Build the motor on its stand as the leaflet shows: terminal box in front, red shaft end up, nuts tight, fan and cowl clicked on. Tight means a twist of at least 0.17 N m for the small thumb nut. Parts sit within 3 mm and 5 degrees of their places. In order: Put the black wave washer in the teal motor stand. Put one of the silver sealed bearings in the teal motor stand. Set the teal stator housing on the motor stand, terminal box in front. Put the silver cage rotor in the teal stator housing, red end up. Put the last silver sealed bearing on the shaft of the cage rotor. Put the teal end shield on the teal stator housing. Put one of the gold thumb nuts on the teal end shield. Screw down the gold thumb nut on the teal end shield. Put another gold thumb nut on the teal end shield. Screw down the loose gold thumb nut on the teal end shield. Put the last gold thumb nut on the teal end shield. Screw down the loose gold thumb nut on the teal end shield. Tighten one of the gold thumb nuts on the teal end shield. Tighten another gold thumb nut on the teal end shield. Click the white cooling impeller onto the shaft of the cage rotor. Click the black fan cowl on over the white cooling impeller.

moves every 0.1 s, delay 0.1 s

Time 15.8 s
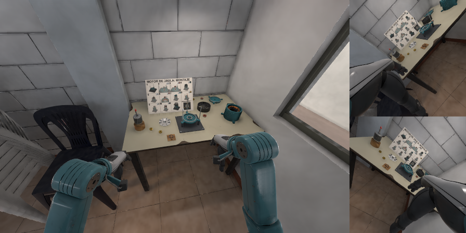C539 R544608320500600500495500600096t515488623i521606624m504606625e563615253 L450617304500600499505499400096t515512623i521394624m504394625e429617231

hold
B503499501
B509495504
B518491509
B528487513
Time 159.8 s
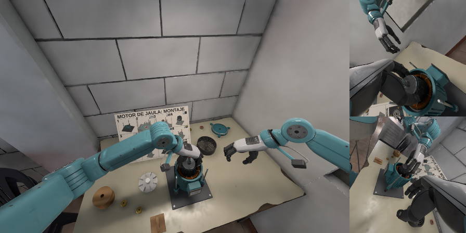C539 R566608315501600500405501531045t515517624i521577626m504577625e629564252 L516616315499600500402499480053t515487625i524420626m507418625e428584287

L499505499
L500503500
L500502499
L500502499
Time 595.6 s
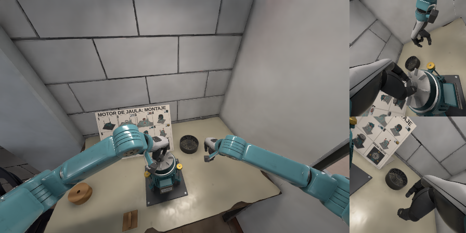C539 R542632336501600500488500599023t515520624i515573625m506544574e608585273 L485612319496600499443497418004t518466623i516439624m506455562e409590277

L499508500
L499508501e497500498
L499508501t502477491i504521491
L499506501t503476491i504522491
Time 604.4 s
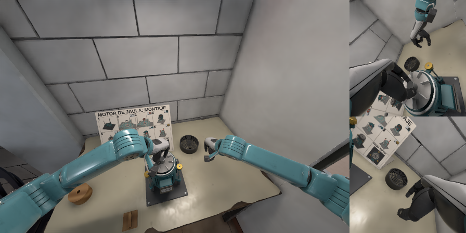C539 R542632336501600500488500599023t515520624i515573625m506543574e608585273 L486614318499600499444499417008t515470624i516437625m507456566e408591275

L500497500
hold
Lm500499499
hold
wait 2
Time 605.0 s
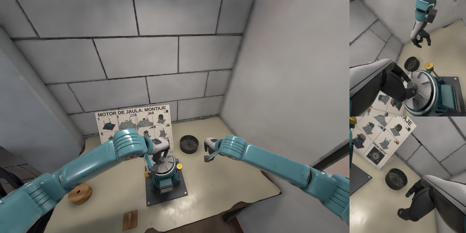C539 R542632336501600500488500599023t515520624i515573625m506543574e608585273 L486614318499600499444499417009t516470624i516437625m507455563e408591276

R497500505 L500499500t500495499i500506499
R493499512500501500500 L500500500t499500500i500501500
R487498523500502500500 Lt500501500i500499500
R483498534500502500500 L500499500t500501500i500498500
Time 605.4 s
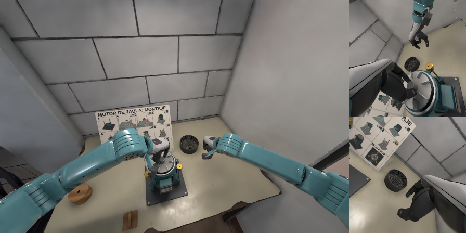C539 R540632339501600500489500599023t515520624i515573625m506543574e606585275 L486614318499600499444499417011t515471624i515436626m507455563e408591276

R479497542500502500500 L499495501t500502500i500498500
R477497545500503500500 L499489501t500503500i500497500
R476497547501504500500 L495481501t500505500i500496500m500501504
R476498546501503500500 L490476502i500496500m500502507
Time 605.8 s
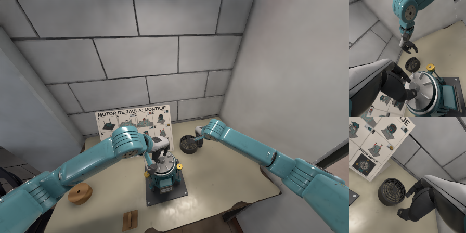C539 R531631357501600499492501600023t515520624i515573625m506543574e593586285 L486611318499600499444499417015t515474624i515433626m507455563e408590277

R481505538501502500500e464492520 L477479504m500502507
R486513528501502500500e471495513 L465487507m499500506
R492519518 L456496509m499499504
R496520510 L452503510m500500502
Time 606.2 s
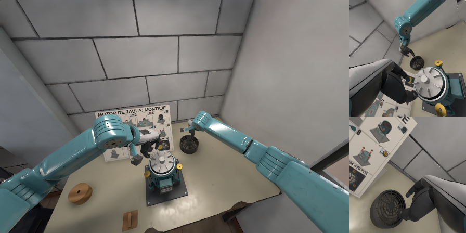C539 R524634372501600499496501600023t515520624i515573625m506543574e577583294 L475603321499600499444499417019t515477624i515429626m506457572e402585276

R499518504 L451506510m500499502
R499512501 L451506510
R499506500 L451508510
L451509510
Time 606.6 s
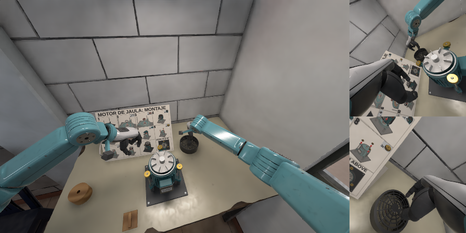C539 R523640373501600500496500600023t515520624i515573625m506543574e572585294 L454605325499600499444499417019t515477624i515429626m506456574e387580265

L453509510
L457509509
L465508507
L472506506
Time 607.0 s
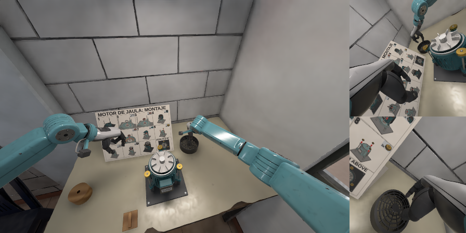C539 R523641373501600500496500600023t515520624i515573625m506543574e572585294 L435609329499600499444499417019t515477624i515429626m506456574e378575255

L481504505
L489503503
L495501501
hold
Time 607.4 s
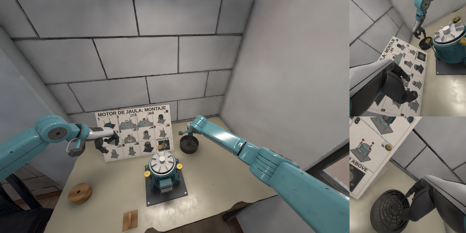C539 R523641373501600500496500600023t515520624i515573625m506543574e572585294 L428611330499600499444499417019t515477624i515429626m506456574e375573252

L500500500
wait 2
Rt501498501i500504500m500500501
Rt500485502i500518499m500502508
Rt500466497i501533495m498526534
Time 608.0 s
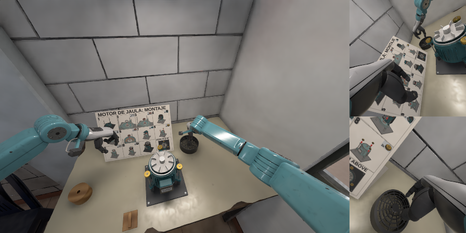C539 R523641373501600500496500600026t515519625i515576625m506543575e572585294 L427611330499600499444499417019t515477624i515429626m506456574e375573252

Rt500453487i505545486m498565539
Rt500461483i506538483m499579522
Rt500476484i505524487m500558501
Rt500491491i502510493m500526493
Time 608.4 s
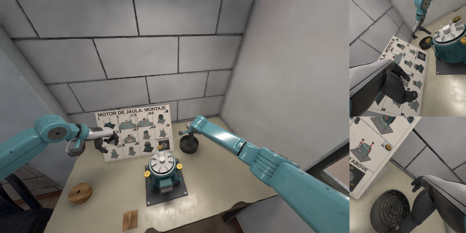C539 R523641373501600500496500600096t515470613i520624611m504612615e572585294 L427611330499600499444499417019t515477624i515429626m506456574e375573252

Rt500496496m500511495
hold
R500503499t501500500i500499501m500502500
R500507499t500505504i500495503m500497502
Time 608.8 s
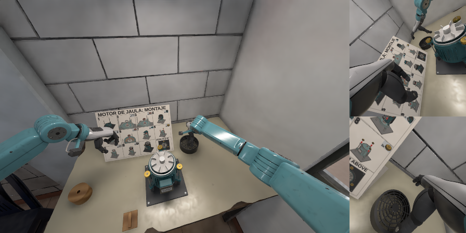C539 R523641373501600500496500600096t515464607i521630607m504630609e572585294 L427611330499600499444499417019t515477624i515429626m506456574e375573252

R500513499t500502502i500498502m500498502
R500520499t500504503i500497502m500498501
R501523500t500512507i500492505m500495502
R500522500t500501500i500499500m500499500
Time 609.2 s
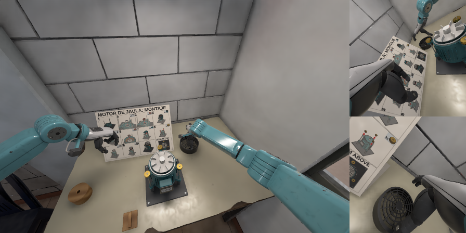C539 R523647373501600500496500600096t515468610i521626610m504627611e571586293 L427611330499600499444499417019t515477624i515429626m506456574e375573252

R500520500t500505503i500496502m500497502
R500519500t500494497i500504498m500502500
R500515500
R500511500t500495497
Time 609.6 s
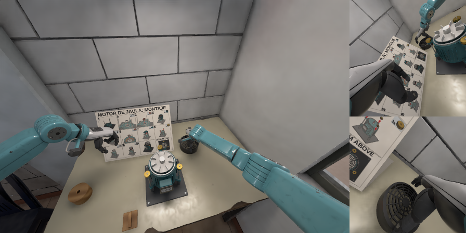C539 R523656373501600500496500600096t515471612i521624611m504625612e567589292 L427611330499600499444499417019t515477624i515429626m506456574e375573252

R500506500
hold
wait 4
Rt500505504i500495504m500494504
Rt500510507i500490508m500489508
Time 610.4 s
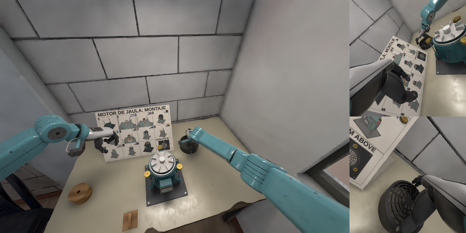C539 R523658373501600500496500600096t515467610i521626610m504626612e565589291 L427611330499600499444499417019t515477624i515429626m506456574e375573252

Rt500511508i500489509m500488509
Rt500504504i500488508m500489508
Rt500493495i500495503m500488506
Rt500503500i500492502m500498499
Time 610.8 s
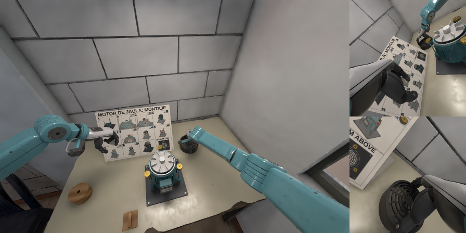C539 R523657373501600500496500600096t515475616i521617618m504615621e565589291 L427611330499600499444499417019t515477624i515429626m506456574e375573252

R501502499t501517507i500488503m500498498
Rt501530511i500484504m500497498
Rm500494500
Rt501530508i499481506m500490503
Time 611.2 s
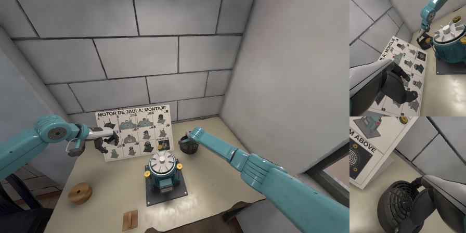C539 R523658373501600500496500600096t516476617i521611620m504612620e565589291 L427611330499600499444499417019t515477624i515429626m506456574e375573252

Ri499480506m500489503
Rt500528507m500489503
hold
R500501500
R500497500500501500500
R500492500
